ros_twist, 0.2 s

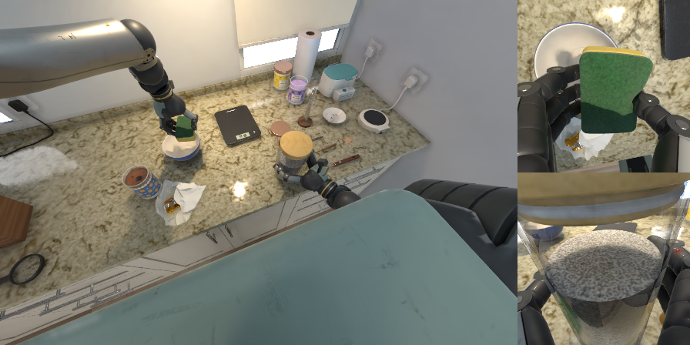R 418 -260 117, 94 34 -9, 34 -94 0, 89, tips 0 -53 145, 23 53 147, 0 54 147, -23 55 147. L 668 48 150, 9 -6 -99, -31 -95 3, 48, tips 0 37 145, 23 -29 147, 0 -29 147, -23 -29 147. Camera 117 -27 642, 47 -19 -86, -37 -93 0

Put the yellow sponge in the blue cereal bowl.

right_twist: {linear: {x: 0.000, y: 0.000, z: 0.000}, angular: {x: 0.00, y: 0.00, z: 0.00}}
right_gripper: {position: 0.074}
right_thumb: {thumb_x: 0.000, thumb_y: 0.000, thumb_z: 0.000}
right_index: {index_x: 0.000, index_y: 0.000, index_z: 0.000}
right_middle: {middle_x: 0.000, middle_y: 0.000, middle_z: 0.000}
right_ring: {ring_x: 0.000, ring_y: 0.000, ring_z: 0.000}
left_twist: {linear: {x: 0.022, y: 0.073, z: -0.042}, angular: {x: 0.11, y: 0.20, z: 0.31}}
left_gripper: {position: 0.033}
left_thumb: {thumb_x: 0.000, thumb_y: 0.000, thumb_z: 0.000}
left_index: {index_x: 0.000, index_y: 0.000, index_z: 0.000}
left_middle: {middle_x: 0.000, middle_y: 0.000, middle_z: 0.000}
left_ring: {ring_x: 0.000, ring_y: 0.000, ring_z: 0.000}
